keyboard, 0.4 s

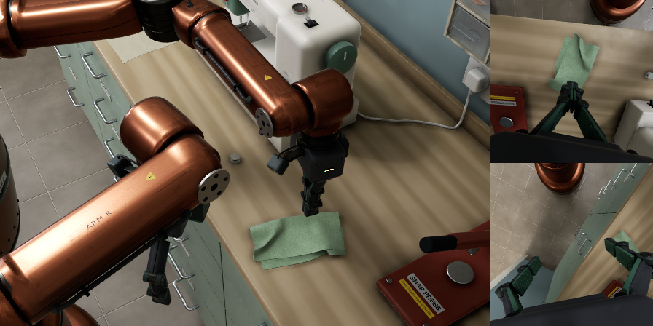R -109 800 517, 0 100 0, 27 0 96, 138. L 107 905 694, 0 100 0, -33 0 94, 0. Camera 1861, -1 75 66, 100 1 0

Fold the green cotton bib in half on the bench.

R> a4 s15 L> a21 f8 s13
